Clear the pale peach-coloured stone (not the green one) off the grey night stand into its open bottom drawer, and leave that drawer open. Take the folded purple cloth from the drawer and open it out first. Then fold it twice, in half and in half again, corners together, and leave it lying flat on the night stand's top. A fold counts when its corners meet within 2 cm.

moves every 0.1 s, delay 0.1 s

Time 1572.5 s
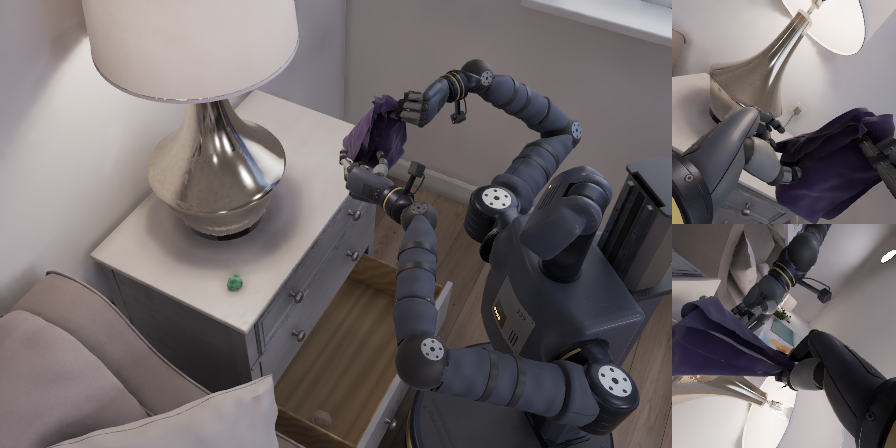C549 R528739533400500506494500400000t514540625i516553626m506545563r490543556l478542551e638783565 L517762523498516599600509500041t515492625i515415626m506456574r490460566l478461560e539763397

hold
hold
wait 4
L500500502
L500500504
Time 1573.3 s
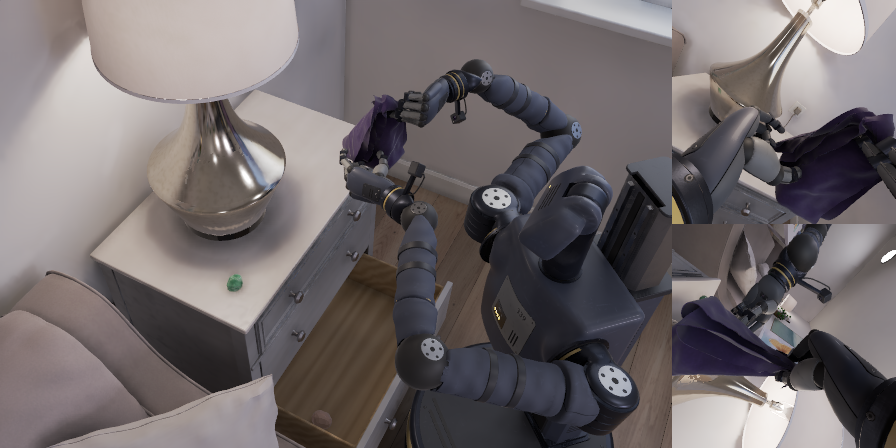C549 R528739533400500506494500400000t514540625i516553626m506545563r490543556l478542551e638783565 L517762523498516599600509500041t515492625i515415626m506456574r490460566l478461560e539763397

L500500506
L500500505
L500500503
hold
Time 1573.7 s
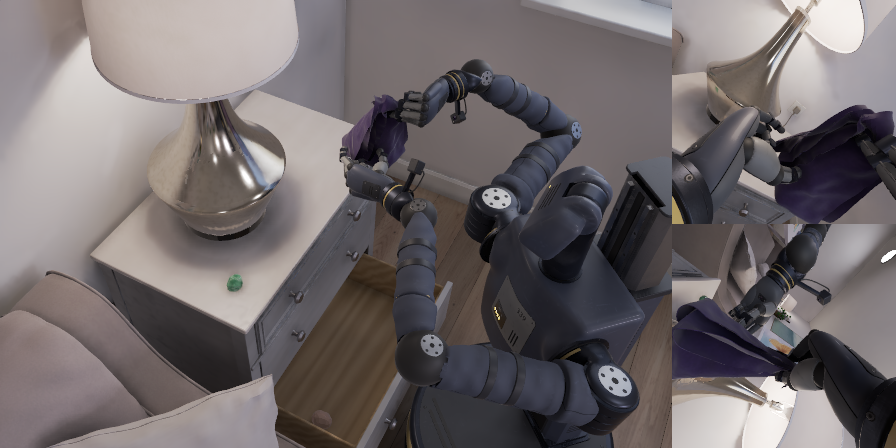C549 R528739533400500506494500400000t514540625i516553626m506545563r490543556l478542551e638783565 L517762526498517599600509500041t515492625i515415626m506456574r490460566l478461560e539764399

hold
hold
hold
hold
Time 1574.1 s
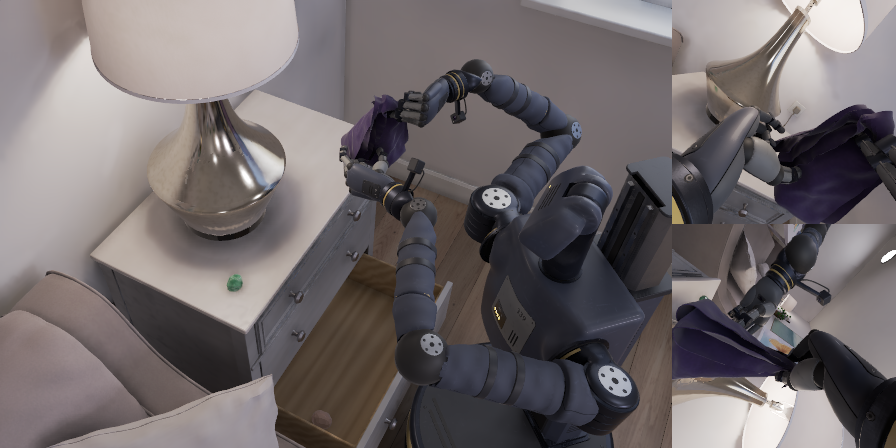C549 R528739533400500506494500400000t514540625i516553626m506545563r490543556l478542551e638783565 L517762526498516599600509500041t515492625i515415626m506456574r490460566l478461560e539764400

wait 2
Lt500498500i500502500
Lt500497500i500503500
L500499499
Lt500497500i500504500
Li500504500
Lt500497500i500504500
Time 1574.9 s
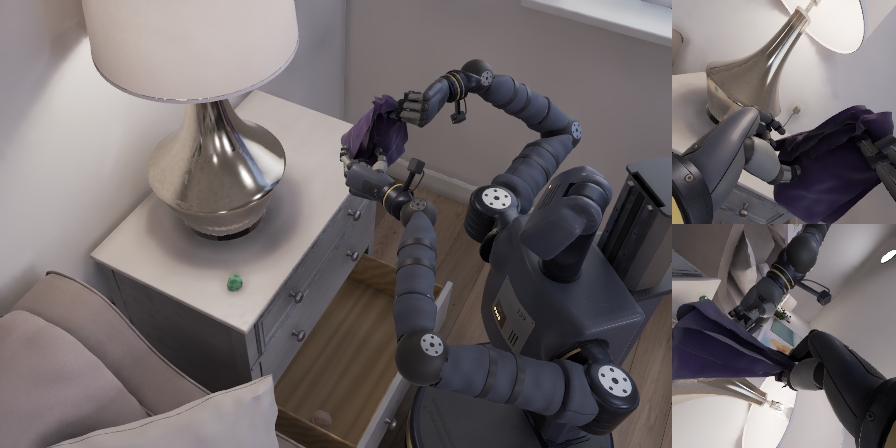C549 R528739533400500506494500400000t514540625i516553626m506545563r490543556l478542551e638783565 L517762526498516599600509500036t515488625i515419626m506456574r490460566l478461560e539764400

Lt500497500i500505500
Lt500497500i500505500
Lt500496500i500506500
Lt500496500i500506500
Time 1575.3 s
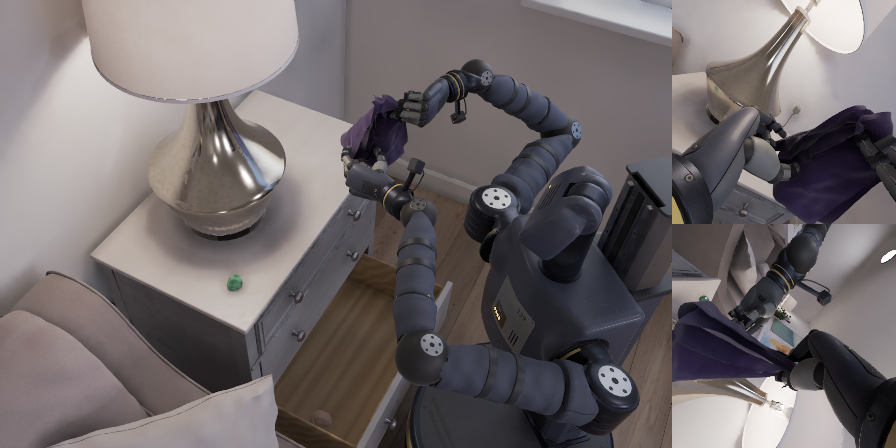C549 R528739533400500506494500400000t514540625i516553626m506545563r490543556l478542551e638783565 L517762526498516599600509500029t515485625i515425626m506456574r490460566l478461560e539764400

Lt500495500i500506500
Lt500495500i500507500
Lt500495500i500507500
Lt500494500i500507500
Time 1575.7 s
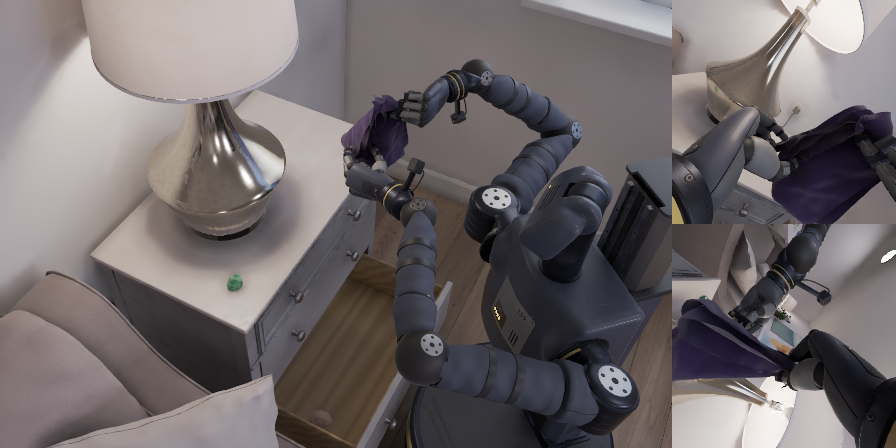C549 R528739533400500506494500400000t514540625i516553626m506545563r490543556l478542551e638783565 L517762526498516599600509500020t515479625i515433626m506456574r490460566l478461560e539764400

Lt500494499i500507499
Lt500494499i501507499
Lt500494500i501506500
hold
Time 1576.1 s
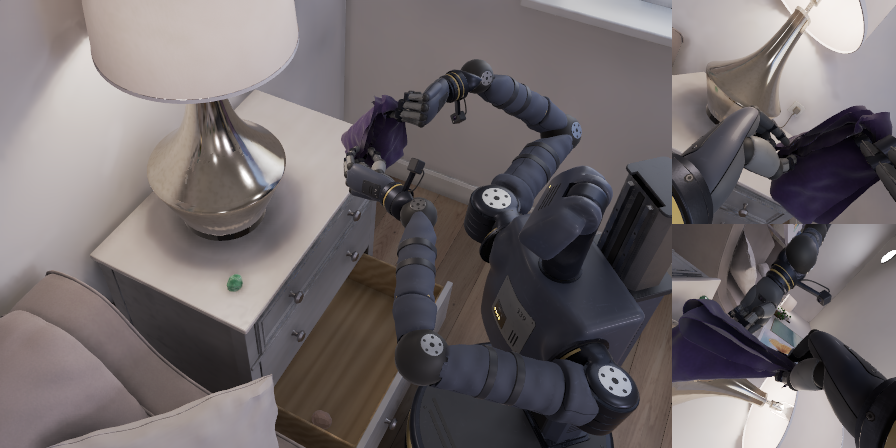C549 R528739533400500506494500400000t514540625i516553626m506545563r490543556l478542551e638783565 L517762526498516599600509500008t515472624i516442625m506456574r490460566l478461560e539764400

Lt500496500i500505500
Lt500495500i500506500
Lt500495500i501506499
Lt500495500i501505499
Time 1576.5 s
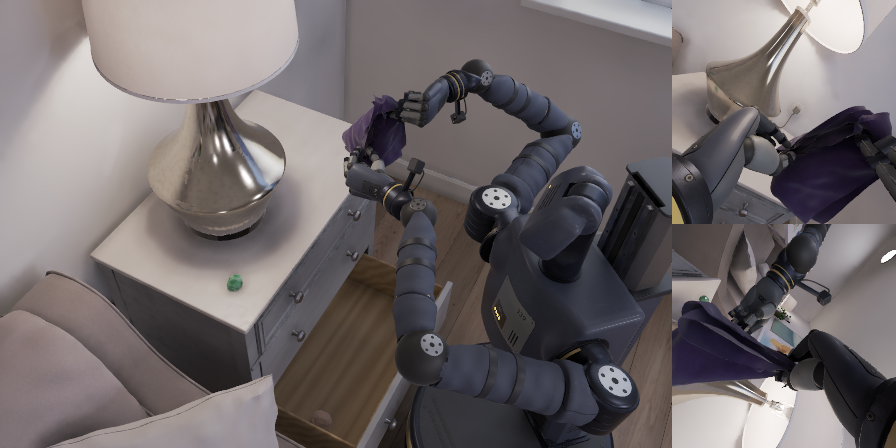C549 R528739533400500506494500400000t514540625i516553626m506545563r490543556l478542551e638783565 L517762526498516599600509500000t515467625i516447626m506456574r490460566l478461560e539764400

Lt500494500i501504499
Lt500494500
Lt500493500
Lt500491499
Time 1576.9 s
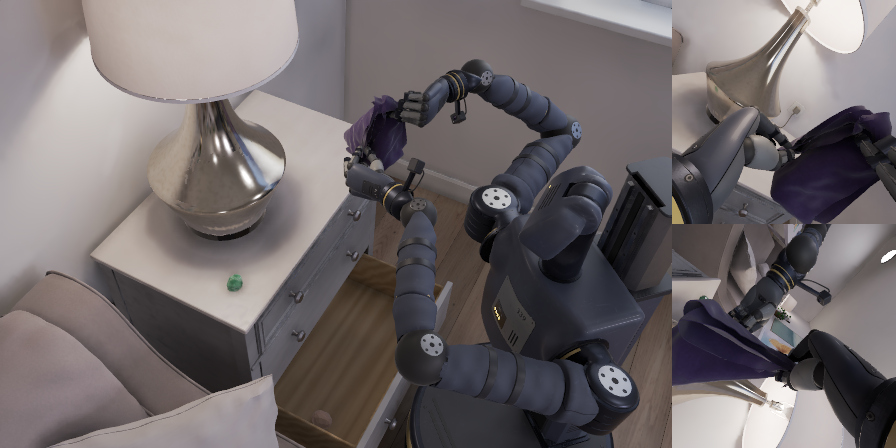C549 R528739533400500506494500400000t514540625i516553626m506545563r490543556l478542551e638783565 L517762526498516599600509500000t515464626i517449626m506456574r490460566l478461560e539764400

Lt500493498i500502499
Lt501485495i502513496m500500499r500500499l501500498
Lt503476490i504523490m500500497r500500497
Lt503470487i505529486l501500497
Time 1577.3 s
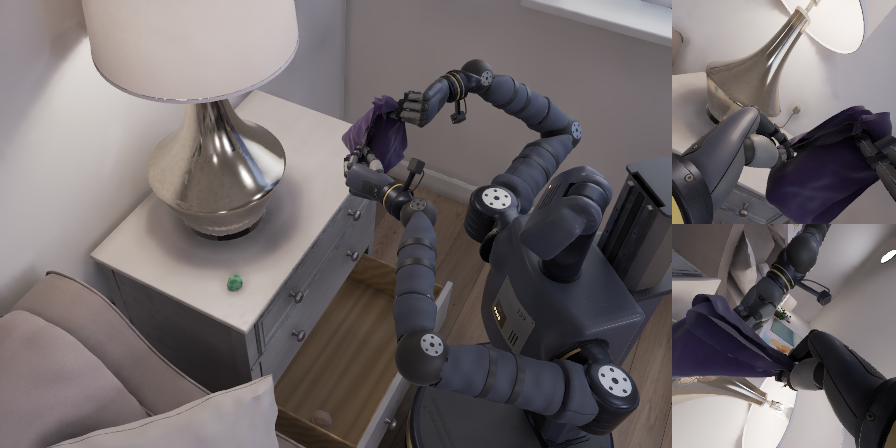C549 R528739533400500506494500400000t514540625i516553626m506545563r490543556l478542551e638783565 L517762526498516599600509500000t515461626i517447626m506456573r490460565l479461559e539764400

Lm500500497r500500497
Lm500500497r500500497l501500497
Lm500500497r500500497
Lm500500497r500500497l500500498
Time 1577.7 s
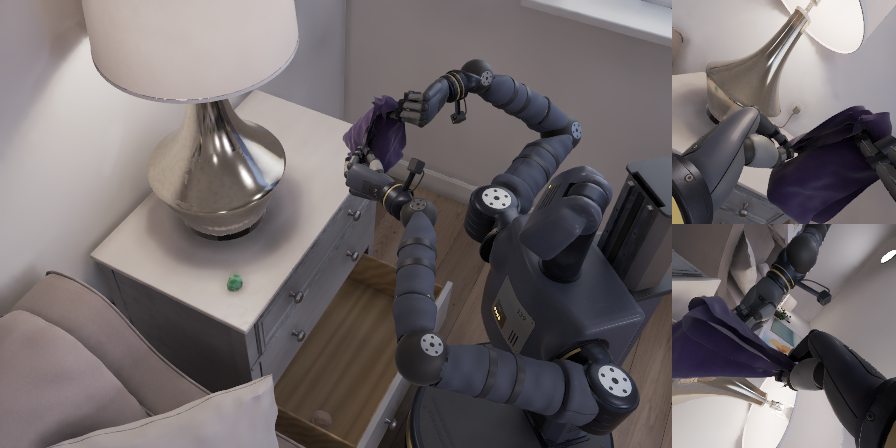C549 R528739533400500506494500400000t514540625i516553626m506545563r490543556l478542551e638783565 L517762526498516599600509500000t515462626i517449626m506456569r490460561l479461556e539764400

Lm500500497r500499497l500500498
Lm500500497l500500498
Lm500500497r500499498l500499498
hold
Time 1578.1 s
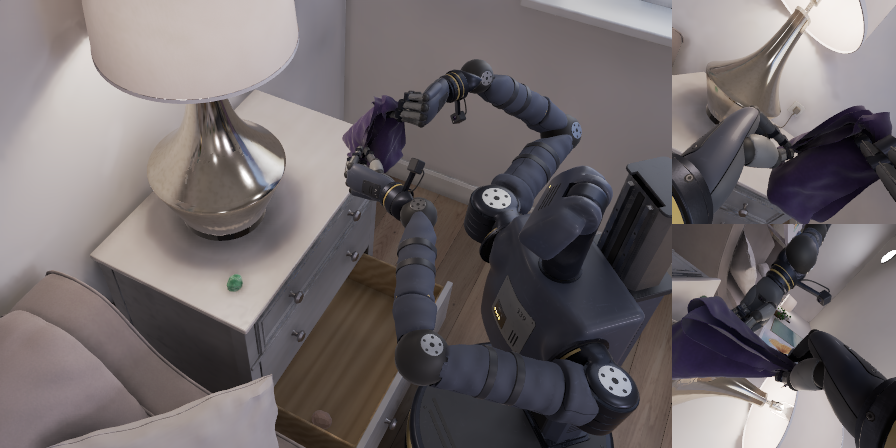C549 R528739533400500506494500400000t514540625i516553626m506545563r490543556l478542551e638783565 L517762526498516599600509500000t515462626i517449626m506456565r490459558l479461553e539764400

Lm500499498r500499499l500499499
Ll500499499
Lr499499499
Lr499499499l500499499
Lr499499499
hold
Lr500499500
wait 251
Le497511500
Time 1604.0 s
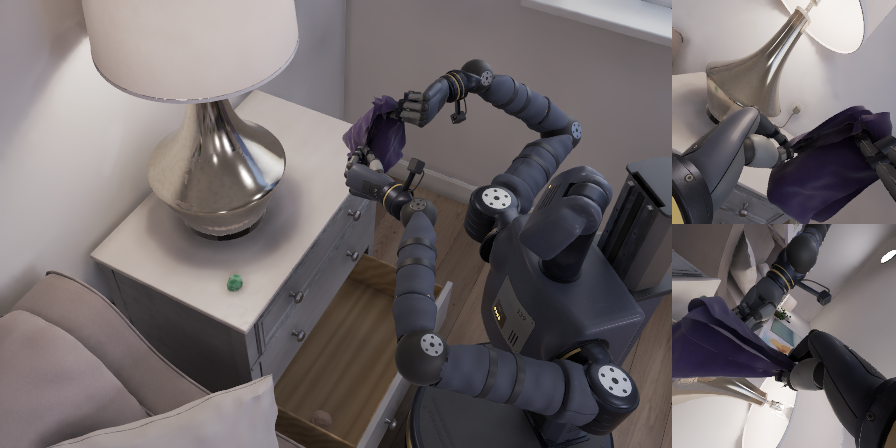C549 R528739533400500506494500400000t514540625i516553626m506545563r490543556l478542551e638783565 L517762526498516599600509500000t515462626i517449626m506455563r490457556l478458551e539764400

Le496518503
R499500500 Le497516503
R499499503500498500500e493505506 L500500500499500500500
R499499506500496500500e485509510 L500499500498501500500
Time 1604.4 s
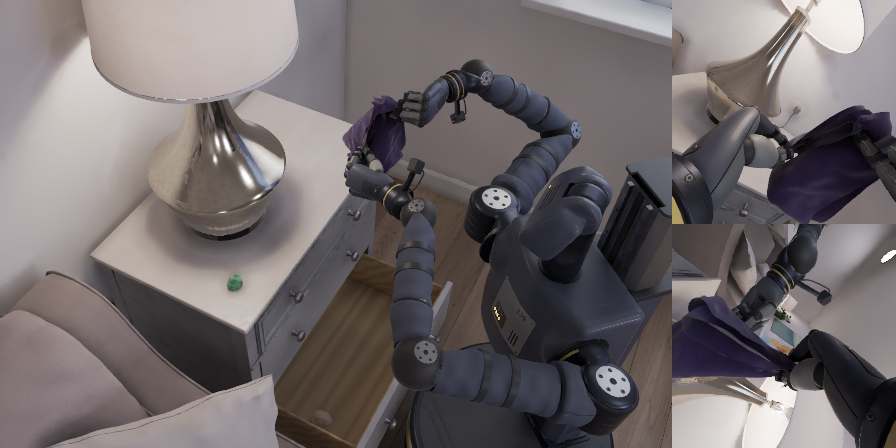C549 R528739533400500506494500400000t514540625i516553626m506545563r490543556l478542551e638783565 L517762526498517599600509500000t515462626i517449626m506455563r490457556l478458551e538769400

R497500510500493500500e480511513 L499499500497502500500
R495500513500489500500e476511515 L497499500497503500500
R494501516500486500500 L497498499496503501500
R492502517500485500500 L496497499494503501500
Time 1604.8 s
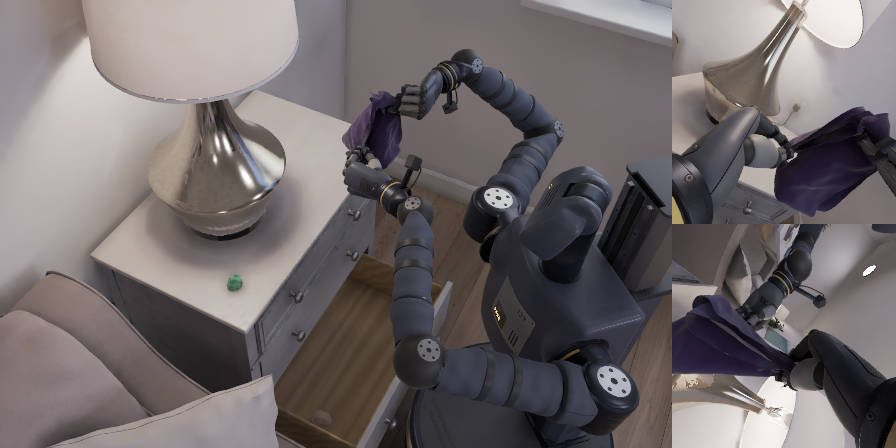C549 R526739538400500492508500400000t514540625i516553626m506545563r490543556l478542551e630788571 L516762526502521598600509496000t515462626i517449626m506455563r490457556l478458551e539766399

R490503516500485500500 L496497500494504500500
R490504515500484500500 L496497500495504500500
R490504514501484500500 L496498500495504501500
R489504514501485500500 L496498500494504501500
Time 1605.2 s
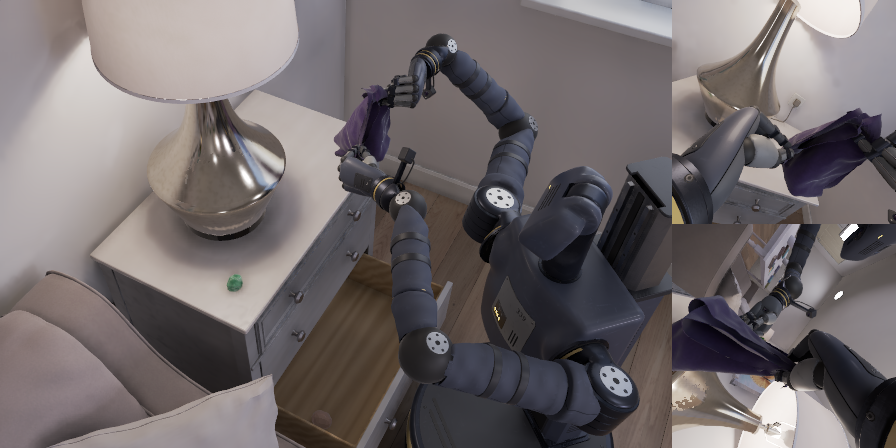C549 R522740544405500468532500405000t514540625i516553626m506545563r490543556l478542551e616792577 L515761526507529595599509490000t515461626i517449626m506455563r490457556l478458551e540760398

R488505513501485501500 L495498500494504501500
R488505511502484502500 L494498500495504501500
R487505511503484502500 L494499500495505501500
R485506511503485501500 L494498500495505501500
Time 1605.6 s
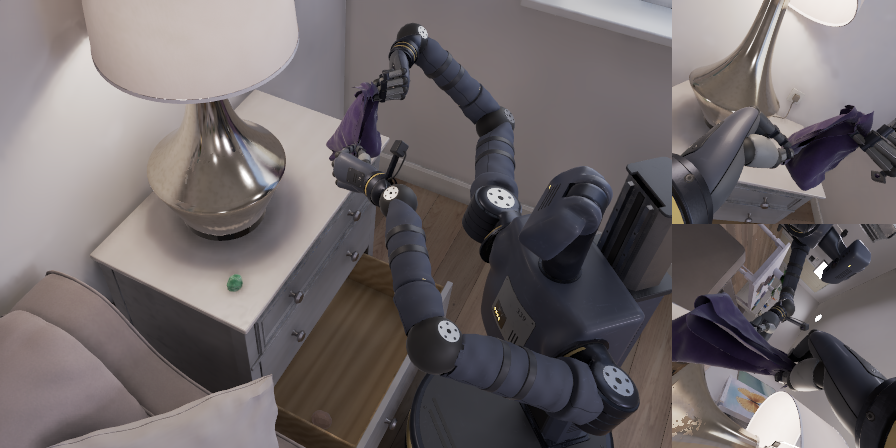C549 R518743549416499446554503416000t514540625i516553626m506545563r490543556l478542551e602791581 L513761526512537592598510483000t515461626i517448626m506455563r490457556l478458551e543752398

R484506510502485501500 L493498500495504501500
R485506509502486501500 L494498501495504501500e509483506
R486505507502488501500 L494498501496503501500e508485507
R489504506502490501500 L495498501497502501500e506490505
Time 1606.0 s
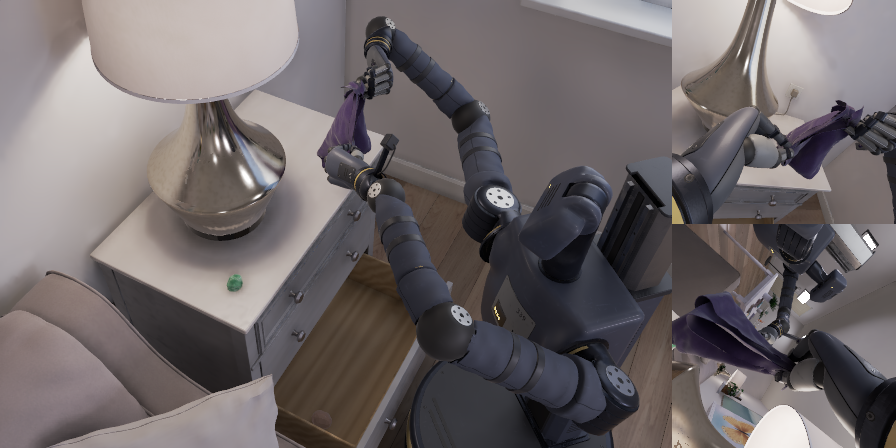C549 R512745553430499429571507430000t514540626i516553626m506545563r490543556l478542551e587787583 L510760526518544588597510476000t515461626i517448626m506455563r490457556l478458551e547745400

R492502504501493501500 L497499500e502497503
R496501502501497500500 L498500499499501500500e500501501
R499500500501499500500 L500500499
R500499500
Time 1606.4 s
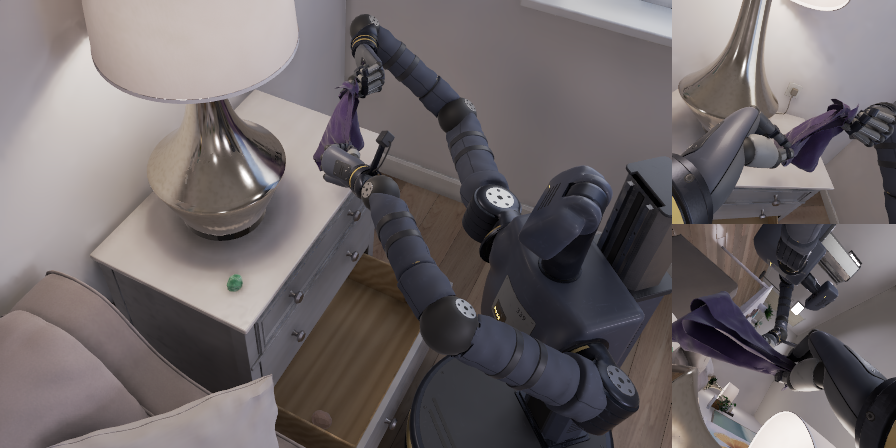C549 R509747554437500423577509437000t514540626i516553626m506545563r490543556l478542551e578785583 L509760526519546586596510474000t515461626i517448626m506455563r490457556l478458551e548743402

hold
hold
hold
hold
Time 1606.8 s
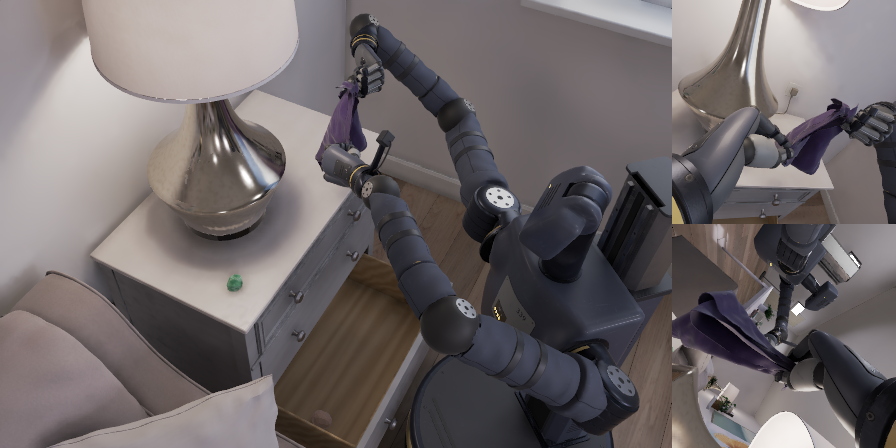C549 R509746554437500422577509437000t514540626i516553626m506545563r490543556l478542551e578785582 L509760526519547586596510474000t515461626i517448626m506455563r490457556l478458551e548743402

L500500500
hold
hold
hold
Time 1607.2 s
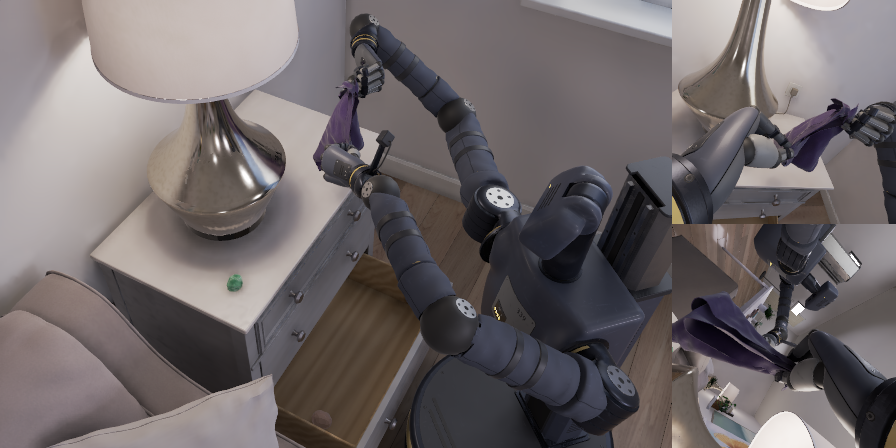C549 R509746554437500423577509437000t514540626i516553626m506545563r490543556l478542551e578785582 L509760526519547586596510474000t515461626i517448626m506455563r490457556l478458551e548743402

R502500500
R504500501499499500500
R507501502498498500500
R511502503497498500500
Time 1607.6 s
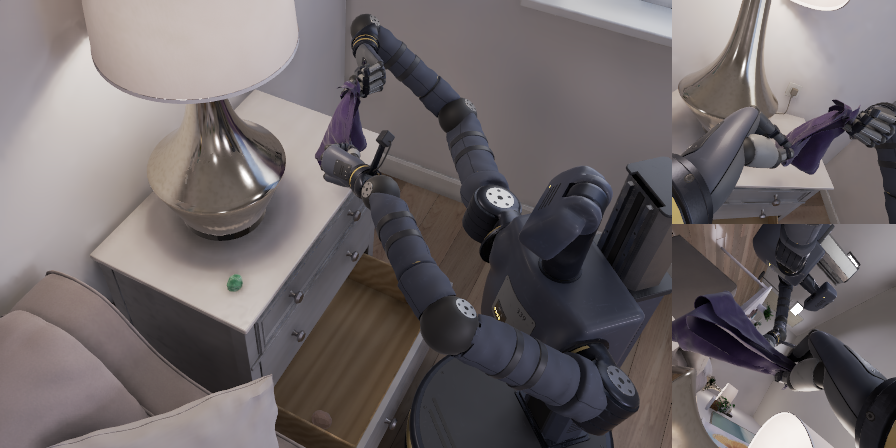C549 R510746554438499422578508438000t514540626i516553626m506545563r490543556l478542551e578785583 L509760526519547586596510474000t515461626i517448626m506455563r490457556l478458551e548743402

R515504503497498501500
R517506502496497501500
R518507500496496500500
R519508499496496500500
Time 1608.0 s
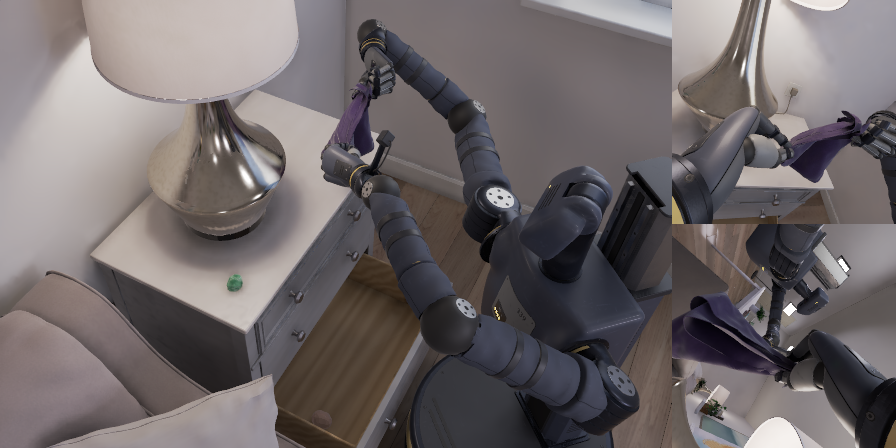C549 R517749556441494420580506440000t514540626i516553626m506545563r490543556l478542551e584787583 L509760526519547586596510474000t515461626i517448626m506455563r490457556l478458551e548743402

R519510499495496501500e518510499
R518511498495496501500
R515511496495495501500
R513511495494494501500
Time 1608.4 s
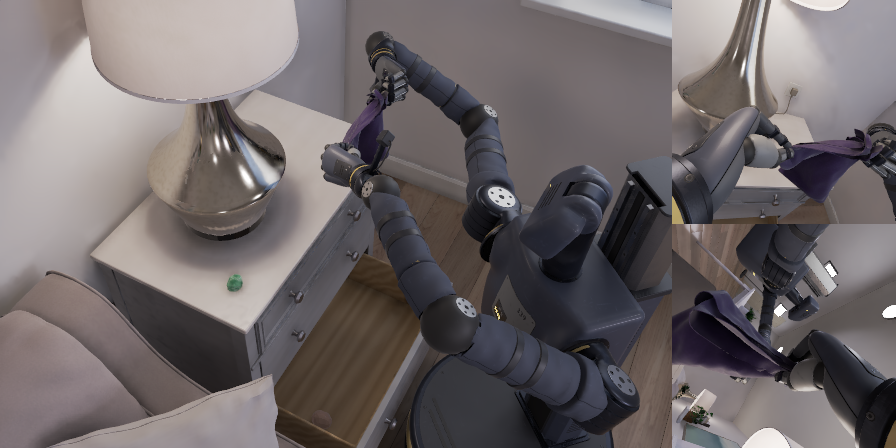C549 R525753555445488417583502445000t514540626i516553626m506545563r490543556l478542551e592790583 L509760526519546586596510474000t515461626i517448626m506455563r490457556l478458551e548742402

R511510496494495501500
R509508497496496501500
R506506498497497501500
R504504499
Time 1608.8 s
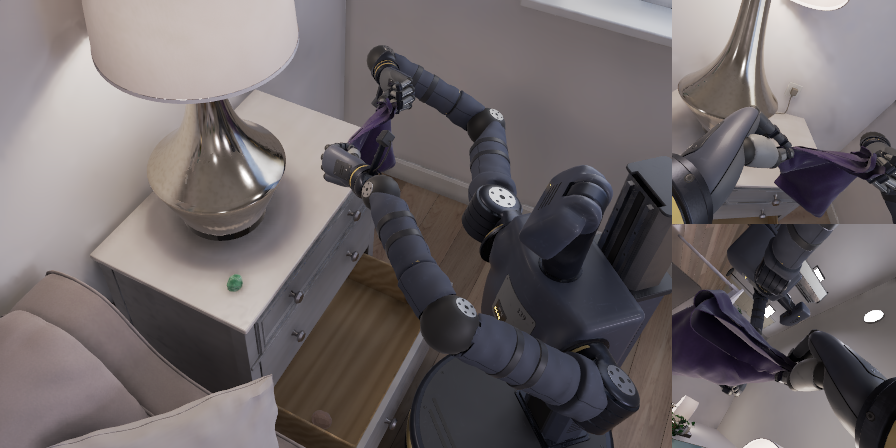C549 R530757553452480415587500451000t514540626i516553626m506545563r490543556l478542551e597793582 L509760526519547586596510474000t515461626i517448626m506455563r490457556l478458551e548742402

hold
hold
hold
hold
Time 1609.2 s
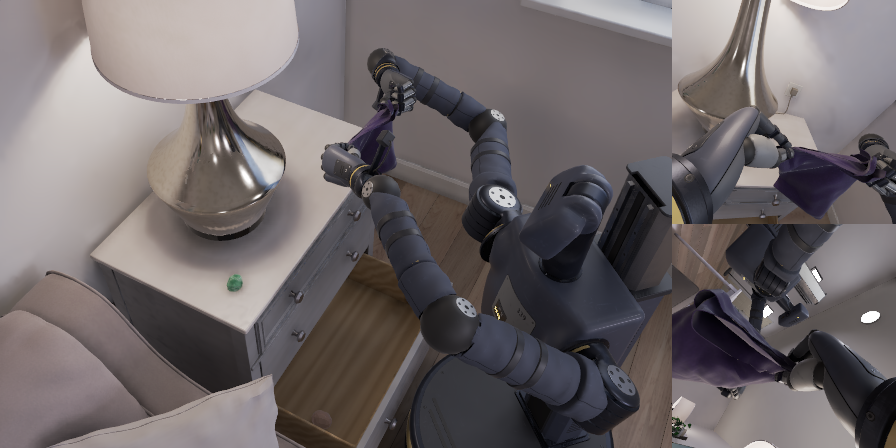C549 R530757553452479415587500451000t514540626i516553626m506545563r490543556l478542551e598794582 L509760526519547586596510474000t515461626i517448626m506455563r490457556l478458551e548742402

hold
hold
hold
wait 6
R498500500501500501500 L498500499501500501500
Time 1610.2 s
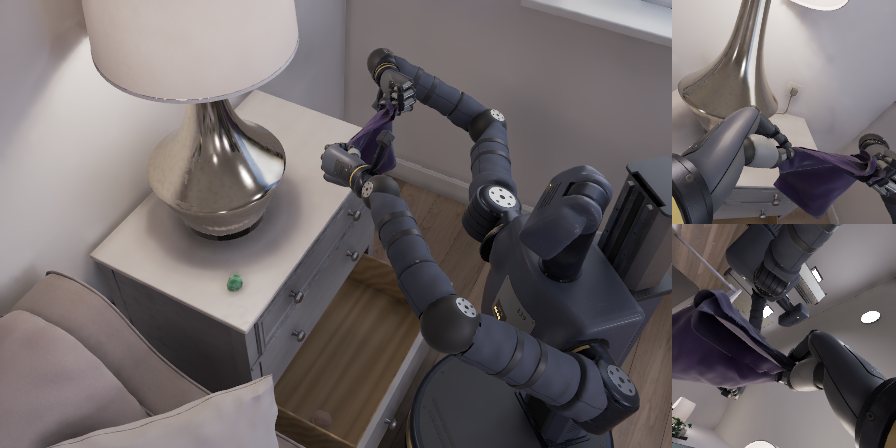C549 R530757553452479415587500451000t514540626i516553626m506545563r490543556l478542551e598794582 L509760526519547586596510474000t515461626i517448626m506455563r490457556l478458551e548742402

R495500499502500503500 L495500498502500501500
R491500499504500505500 L491501497503499501500e496507498
R487500499506501506500 L488501497504498502500e494511497
R484501499508501509500 L485502496506498502500e490518496
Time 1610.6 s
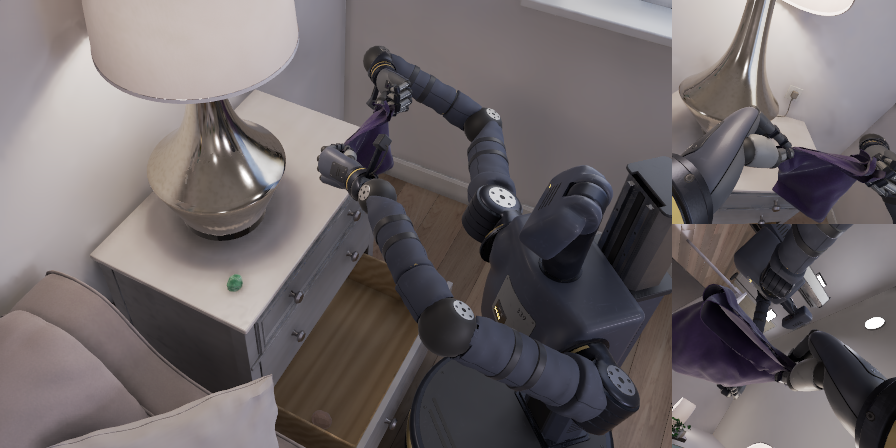C549 R527758552453481414587507451000t514540626i516553626m506545563r490543556l478542551e595793582 L506761526517544588596512475000t515461626i517448626m506455563r490457556l478458551e547744402

R482503499509501510500 L484504496507498503500
R482504499510502511500 L485506496507498503500
R485505499510502511500 L486506497506498504500
R487507499509503510500 L487507498502500508500
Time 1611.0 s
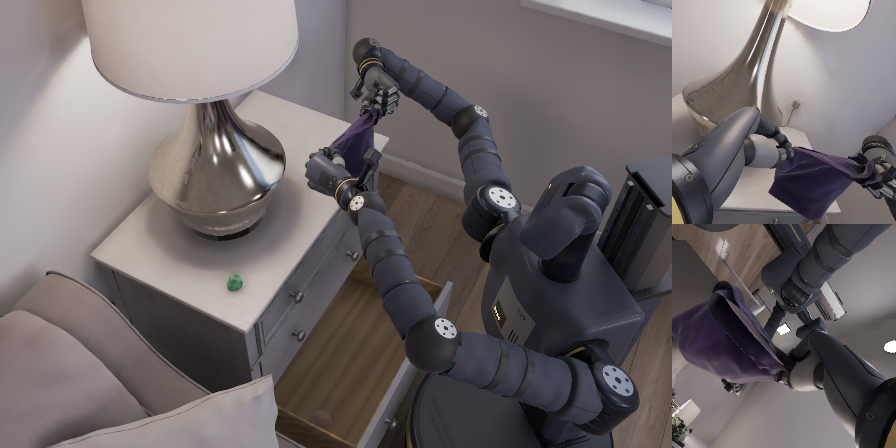C549 R519759552454486413583527452000t514540626i516553626m506545563r490543556l478542551e587791583 L499762525513536592596519479000t515461626i517448626m506455563r490457556l478458551e543754400

R488510500508503509500 L489509499496501512500
R490513500508503508500 L490511500494502513500
R491516500508503508500 L491513500493503513500
R492518500508502508500 L492515500493503513500
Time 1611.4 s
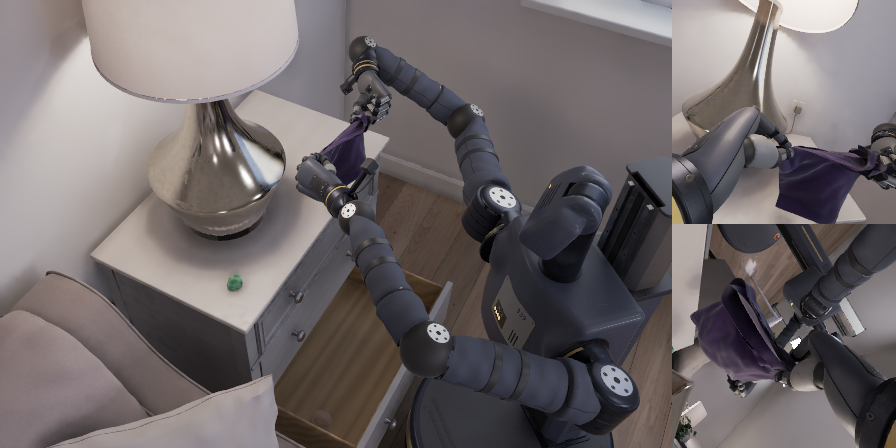C549 R514765552452490413576544453000t514540626i516553626m506545563r490543556l478542551e584790583 L494767524508542590591534476000t515461626i517448626m506455563r490457556l478458551e541759400

R493518500508502508500 L495516500493502514500
R496519500508503508500 L497517500494502512500
R499519500508503507500 L499517500495502510500
R501518500507502506500e510508499 L501517500495502509500
